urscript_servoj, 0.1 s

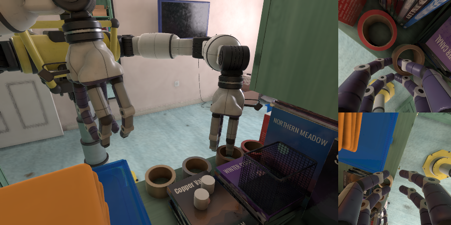R joints 110 26 -97 90 -77 88 60, 750 -138 218, 11 3 -99, -99 -4 -11, 30, tips 30 -28 235, 29 27 235, -29 27 235, -29 -27 235. L joints 90 30 -88 72 -88 84 -22, 876 246 46, 7 -13 -99, 43 -89 14, 5, tips 30 15 234, 29 -16 234, -29 -10 233, -29 9 233. Torso joints 531. Camera 1203 -301 482, -69 59 -42, 65 76 -2
servoj([1.9169, 0.4610, -1.6944, 1.5746, -1.3517, 1.5286, 1.0554]) # right
rq_move(217) # right
set_thumb([0.030, -0.028, 0.235]) # right
set_index([0.029, 0.027, 0.235]) # right
set_middle([-0.029, 0.027, 0.235]) # right
set_ring([-0.029, -0.027, 0.235]) # right
servoj([1.5633, 0.5228, -1.5371, 1.2628, -1.5418, 1.4596, -0.3843]) # left
rq_move(249) # left
set_thumb([0.030, 0.015, 0.234]) # left
set_index([0.029, -0.016, 0.234]) # left
set_middle([-0.029, -0.010, 0.233]) # left
set_ring([-0.029, 0.009, 0.233]) # left
set_torso([0.531])

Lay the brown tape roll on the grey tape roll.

servoj([1.9178, 0.4615, -1.6945, 1.5754, -1.3513, 1.5287, 1.0559]) # right
set_ring([-0.029, -0.028, 0.235]) # right
servoj([1.5977, 0.5189, -1.5305, 1.2856, -1.5230, 1.4886, -0.3557]) # left
rq_move(255) # left
set_thumb([0.029, -0.008, 0.224]) # left
set_index([0.029, 0.015, 0.218]) # left
set_middle([-0.029, 0.018, 0.218]) # left
set_ring([-0.029, -0.020, 0.218]) # left
